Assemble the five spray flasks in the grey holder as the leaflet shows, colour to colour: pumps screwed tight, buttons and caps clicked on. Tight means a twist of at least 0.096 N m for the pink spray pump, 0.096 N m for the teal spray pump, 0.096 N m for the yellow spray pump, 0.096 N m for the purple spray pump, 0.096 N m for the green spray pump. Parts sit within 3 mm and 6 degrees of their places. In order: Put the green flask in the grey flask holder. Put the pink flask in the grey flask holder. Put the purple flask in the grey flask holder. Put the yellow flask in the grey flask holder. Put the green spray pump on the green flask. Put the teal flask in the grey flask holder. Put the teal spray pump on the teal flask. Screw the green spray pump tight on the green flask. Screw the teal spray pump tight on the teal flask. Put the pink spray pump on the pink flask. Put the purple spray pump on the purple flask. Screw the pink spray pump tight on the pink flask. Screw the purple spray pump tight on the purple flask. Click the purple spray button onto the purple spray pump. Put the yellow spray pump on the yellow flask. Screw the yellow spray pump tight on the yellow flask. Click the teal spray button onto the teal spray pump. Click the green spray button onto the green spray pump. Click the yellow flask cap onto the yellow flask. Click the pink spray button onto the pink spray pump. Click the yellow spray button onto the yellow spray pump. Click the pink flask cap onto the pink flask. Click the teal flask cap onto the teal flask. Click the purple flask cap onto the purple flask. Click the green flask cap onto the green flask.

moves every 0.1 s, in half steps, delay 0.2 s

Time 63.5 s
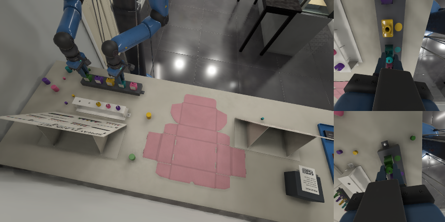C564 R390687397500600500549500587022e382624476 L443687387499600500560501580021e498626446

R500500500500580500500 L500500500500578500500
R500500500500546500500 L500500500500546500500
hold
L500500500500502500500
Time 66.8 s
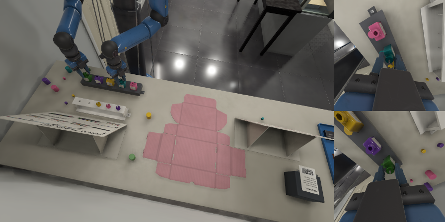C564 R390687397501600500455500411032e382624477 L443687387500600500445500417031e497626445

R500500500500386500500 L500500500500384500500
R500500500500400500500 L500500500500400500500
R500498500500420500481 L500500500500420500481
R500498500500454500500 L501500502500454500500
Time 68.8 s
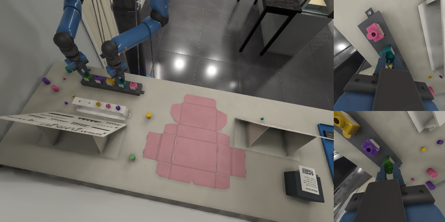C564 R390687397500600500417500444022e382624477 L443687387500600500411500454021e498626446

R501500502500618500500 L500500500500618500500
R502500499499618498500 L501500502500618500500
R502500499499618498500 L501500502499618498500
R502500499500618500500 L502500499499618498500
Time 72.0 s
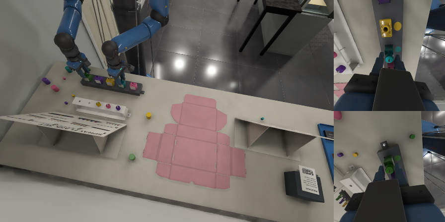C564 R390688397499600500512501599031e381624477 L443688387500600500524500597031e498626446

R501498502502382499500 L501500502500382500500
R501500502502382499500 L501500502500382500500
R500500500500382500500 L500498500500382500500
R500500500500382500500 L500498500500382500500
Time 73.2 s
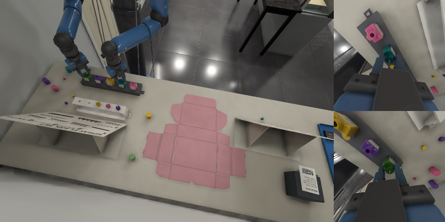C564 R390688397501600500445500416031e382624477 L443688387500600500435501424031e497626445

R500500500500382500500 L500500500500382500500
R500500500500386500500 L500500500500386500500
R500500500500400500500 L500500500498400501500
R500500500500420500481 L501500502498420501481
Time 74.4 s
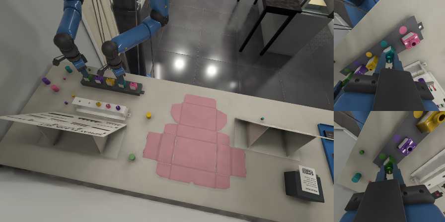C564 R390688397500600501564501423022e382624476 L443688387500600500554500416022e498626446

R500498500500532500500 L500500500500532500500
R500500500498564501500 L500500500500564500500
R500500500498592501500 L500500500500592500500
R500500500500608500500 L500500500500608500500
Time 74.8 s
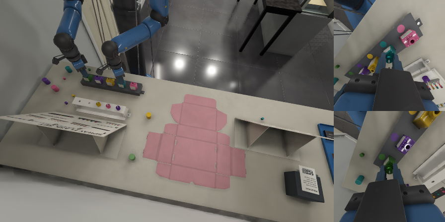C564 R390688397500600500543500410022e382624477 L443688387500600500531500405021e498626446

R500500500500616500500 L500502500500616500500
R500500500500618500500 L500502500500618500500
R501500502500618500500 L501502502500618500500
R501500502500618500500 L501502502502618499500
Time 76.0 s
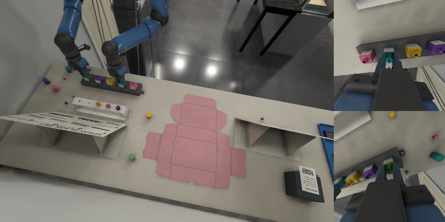C564 R390688397500600500419500559022e381624477 L442688387500600500427500569021e497626445

R502500499500618500500 L503502501500618500500
R503500501500618500500 L503502501499618498500
R503500501500618500500 L503502501499618498500
R500500500500618500500 L503502501500618500500
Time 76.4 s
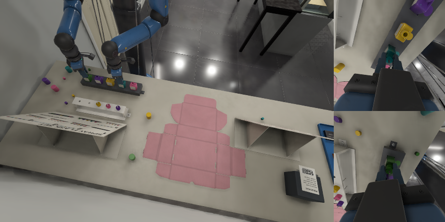C564 R390688397499600500496500600022e381624477 L442688387500600500508500600021e498626446

R500500500500618500500 L502502499500618500500
R500500500500616500500 L502502499500614500500
R501500502500600500500 L502502499499600498500
R503500501500580500500 L502502499499580498500
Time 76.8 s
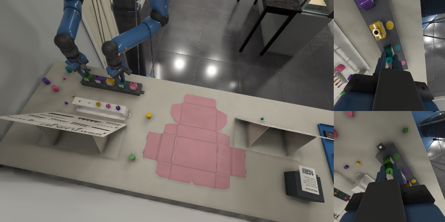C564 R390688397500600500568500574022e382624477 L443688387499600500576501565021e498626446

R503500501500546500500 L502502499500546500500
L502502499500516500500
hold
hold
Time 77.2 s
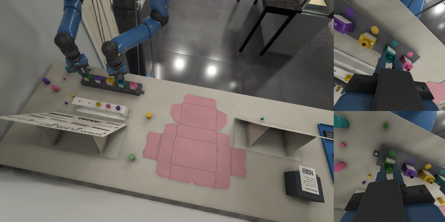C564 R390688397499600500594501534022e381624477 L443688387500600500598500522021e498626446

R500500500500500500515 L502502499500498500515
R500500500500500500509 L502502499500498500510
hold
hold
hold
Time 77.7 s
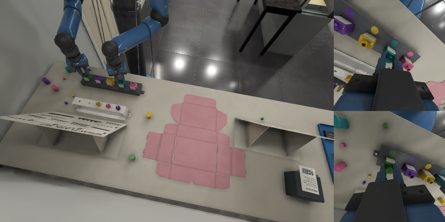C564 R390688398499600500594501534035e381624477 L443688387499600500598501521022e498626446

hold
R500498500500496500500 L500498500500494500500
R500500500500468500500 L500498500500468500500
R500500500500436500500 L500498500500436500500
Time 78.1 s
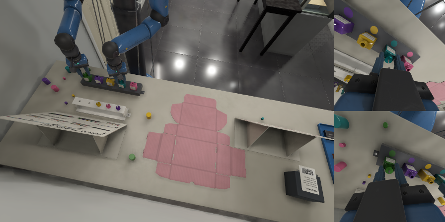C564 R390688397499600500594501534031e381624477 L443689387500600500597500522031e498626446

R500500500502408499500 L500500500500408500500
R500500500502392499500 L500500500500392500500
R500500500500384500500 L500500500500384500500
R500500500500382500500 L500500500500382500500
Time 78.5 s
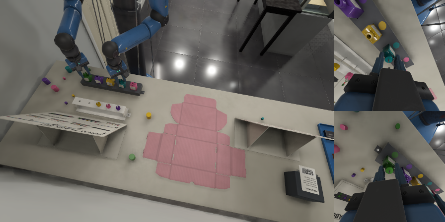C564 R390688397500600500563500578031e382624477 L443688387500600500572500570031e498626446

R500498500500382500500 L500500500500382500500
R500498500500382500500 L500500500500382500500
R501500502500382500500 L500498500500382500500
R500500500500382500500 L500498500500382500500
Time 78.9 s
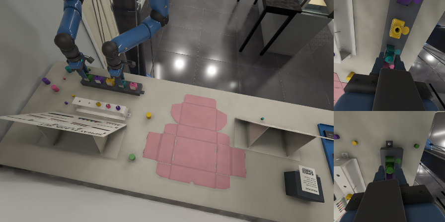C564 R390688397499600500479500598031e381624477 L443688387500600500491500600031e498626446

R500500500500382500500 L500500500500382500500
R500500500500382500500 L500500500500382500500
R500500500500382500500 L500500500500382500500
R500500500500382500500 L500500500500382500500
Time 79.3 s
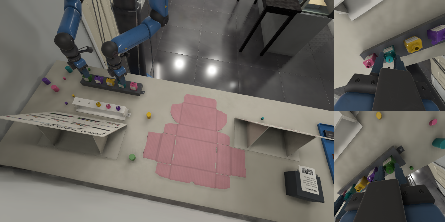C564 R390688397500600499410500544031e381624477 L443688387501600500416501555031e497626445

R500500500500382500500 L500500500500382500500
R500500500500382500500 L500500500500382500500
R500498500501382502500 L500500500500382500500
R500498500501384502500 L500498500500382500500
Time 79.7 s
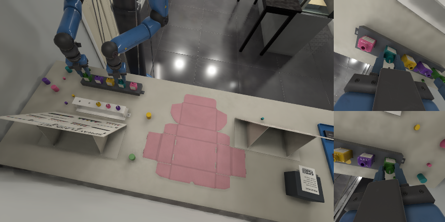C564 R390688397501600499409500457031e382624477 L443688387501600500405501469031e497626445

R500500500500382500500 L499498503498382501500
R500500500500382500500 L499500503498384501500
R501500502500382500500 L500500500500384500500
R501500502500386500500 L500500500500384500500
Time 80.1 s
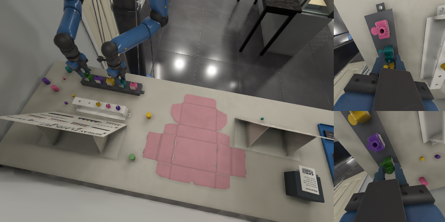C564 R390688397500600500476500403031e382624477 L443688387500600500465500406031e497626445

R500500500500400500500 L500500500500398500500
R500500500500420500481 L500500500500420500481
R500500500500454500500 L500500500500456500500
L500500500500486500500
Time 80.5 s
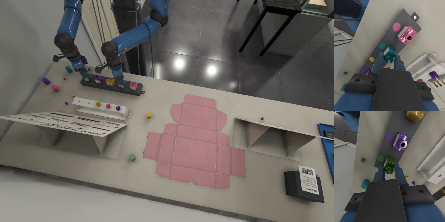C564 R390688397500600500553500415031e382624477 L443688387500600500543500410031e497626445

hold
L500498500
hold
R500498500500506500500 L500500500498506501500
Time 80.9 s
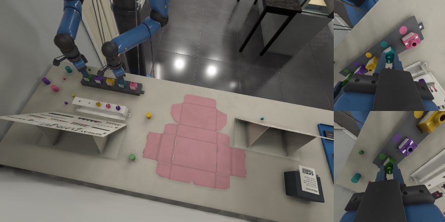C564 R390688397500600500564500423022e382624477 L443689387500600501554500416022e497626445

R500498500500532500500 L500500500500532500500
R500500500500564500500 L500498500500564500500
R500500500500592500500 L500500500500590500500
R500500500500608500500 L500500500500608500500
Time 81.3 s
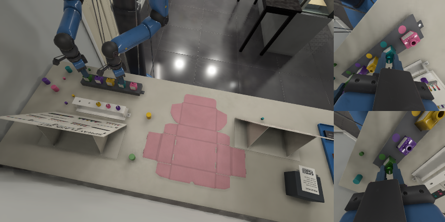C564 R390688397500600500550500413022e382624477 L443688387500600500539500408021e497626445

R500500500500616500500 L500500500500616500500
R500500500500618500500 L500500500500618500500
R501500502500618500500 L501500502500618500500
R501500502500618500500 L501500502502618499500
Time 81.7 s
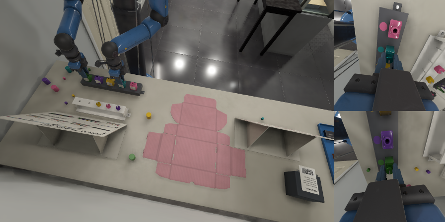C564 R390688397500600500470500405022e382624477 L443689387500600500459500409021e497626445

R501500502500618500500 L501500502502618499500
R501500502502618499500 L501500502502618499500
R503500501501618497500 L501500502500618500500
R503500501499618498500 L501500502500618500500
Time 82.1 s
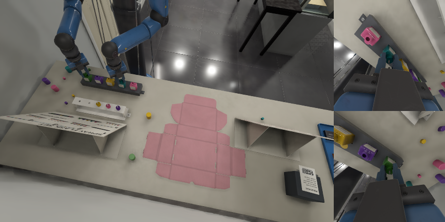C564 R390689397500600499407500464022e381624477 L443689387500600500403500475021e497626445

R503500501500618500500 L501500502502618499500
R502500499500618500500 L503500501502618499500
R502500499499618498500 L502500499500618500500
R502500499499618498500 L502500499500618500500
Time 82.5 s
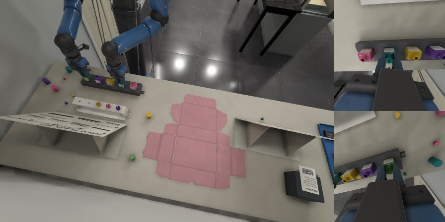C564 R390689397500600500408500540022e381624477 L443689387500600500414500551021e498626445

R502500499499618498500 L502500499499618498500
R502500499500618500500 L502500499499618498500
R500500500500618500500 L503500501499618498500
R500498500498618501500 L500500500500620500500
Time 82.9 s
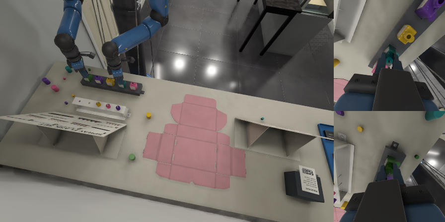C564 R390689398500600500485500599022e381624477 L443689387500600500497500600022e497626446

R500498500498620501500 L498500501500620500500
R501500502500616500500 L499500503500616500500
R501500502500602500500 L501500502500602500500
R501500502500580500500 L503500501500582500500
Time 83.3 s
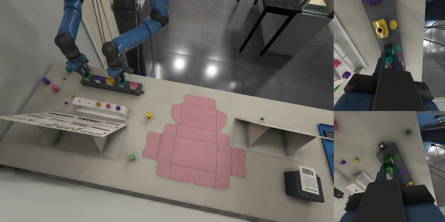C564 R390689397500600500567500574022e381624477 L443689387500600500576500565022e498626446

R501500502500546500500 L501498502500546500500
R501500502500516500516 L501498502500516500516
hold
hold
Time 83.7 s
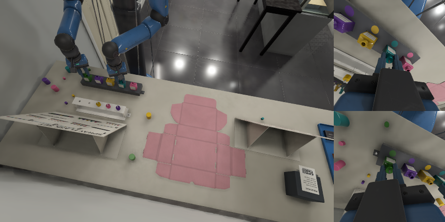C564 R390689397499600500594501534022e381624477 L443689387499600499597501523022e498625446

hold
hold
L500500500
hold
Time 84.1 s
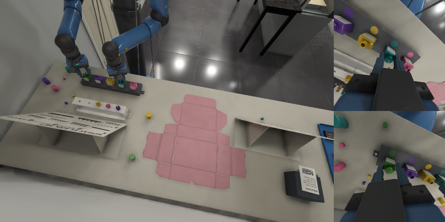C564 R390689397499600500594501534038e381624477 L443689387499600500598501522038e498625446

hold
hold
L499480498500498500500
L499458496500494500504
L497440486500482500500
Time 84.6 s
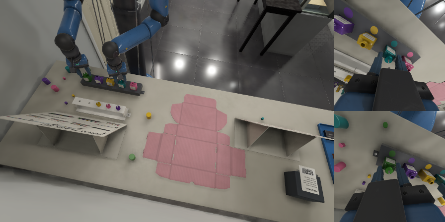C564 R390689397499600500594501534038e381624477 L443687387500600500597501522038e498626446

L493436475500466500500
L488454457502442499500
L483480440502420499500
L480500431500408500500
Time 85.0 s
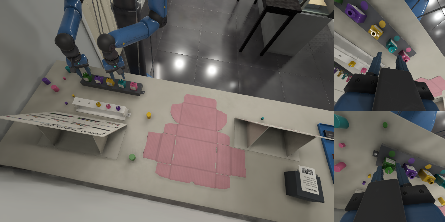C564 R390689398499600500594501534038e381624477 L441675382499600500588501548042e494626442

L481510428500404500500
L481512428500402500500
L481512428500400500500
L481512428499400498500
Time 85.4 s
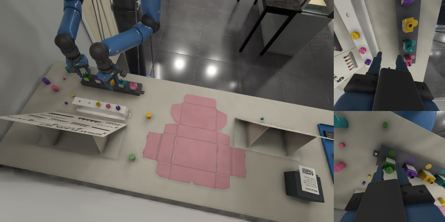C564 R390689397499600500594501534038e381624477 L437677366500600500535500594042e484626430

L480510433499406498500
L483508440498418501500
L486508452498432501500
L490504468500452500500
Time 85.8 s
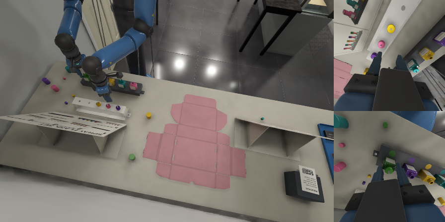C564 R390689397499600500594501534038e381624477 L432679351500600500466500594042e477623418

L495502481500472500500
L499500492498488501500
hold
hold
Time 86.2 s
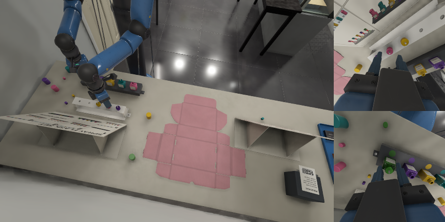C564 R390689397499600500594501534038e381624477 L431680346500600500443500582042e474622413

L500500500500500500500
hold
hold
L497514499
L496528500
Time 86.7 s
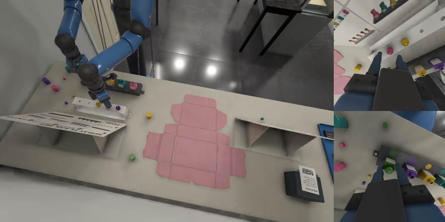C564 R390689397499600500594501534038e381624477 L431680346500600500443500582042e474622414

L496534501
L498534501
L500530500
L501522502
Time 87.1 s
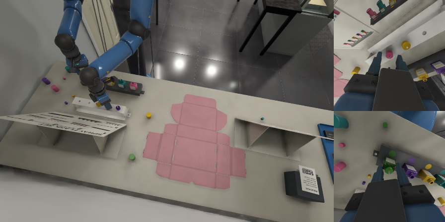C564 R390689397499600500594501534038e381624477 L430687346500600500443500582042e474622413

L501510502
hold
hold
L500500500500500500470
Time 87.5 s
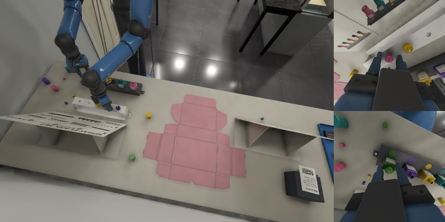C564 R390689397499600500594501534038e381624477 L430690346500600500443500582042e474622413

hold
hold
hold
hold
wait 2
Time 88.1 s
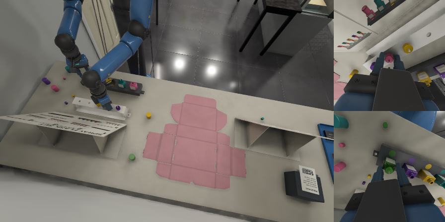C564 R390689397499600500594501534038e381624477 L430690346500600500443500582022e474622413

hold
L500490500
L500474500
L500456500
L501440502
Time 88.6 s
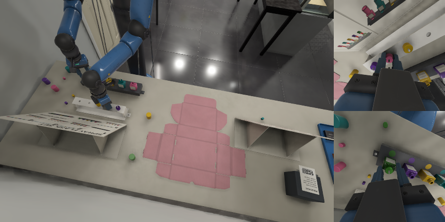C564 R390689397499600500594501534038e381624477 L430688346500600500443500582021e474622413

L501438502
L500450500
L499468498
L500486500
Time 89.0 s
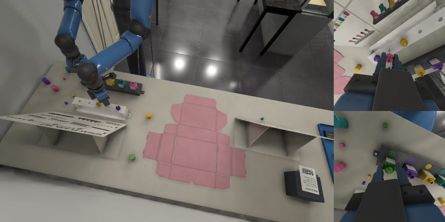C564 R390689397499600500594501534038e381624477 L430676347500600499443501582021e474622413

hold
hold
L500500500
L505500502500494500500
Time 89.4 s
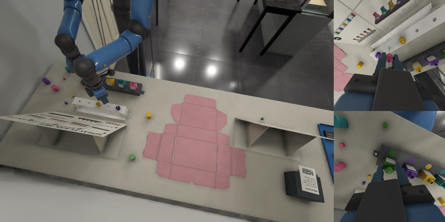C564 R390689397499600500594501534038e381624477 L430673346500600500443500582021e474622413

L513498506500480500500
L527498513500462500500
L538498520500442500500
L551498526500424500500
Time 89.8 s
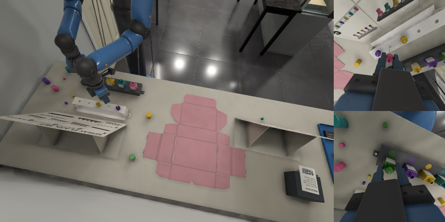C564 R390689397499600500594501534038e381624477 L432673347500600500435500576021e475622414

L558496529500412500500
L563496531500404500500
L564496533500402500500
R502488499 L564496533500402500500
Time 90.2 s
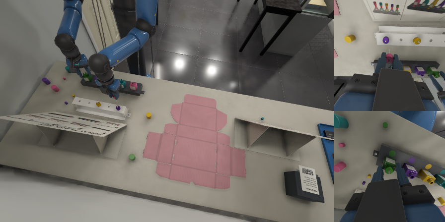C564 R390689397499600500594501534038e381624477 L446673354500600500401500516021e482625424

R503468497500496500500 L563498531502402499500
R513456489500482500504 L563498531502402499500
R527452475500460500500 L564496533499402498500
R542462458502436499500 L564496533499402498500
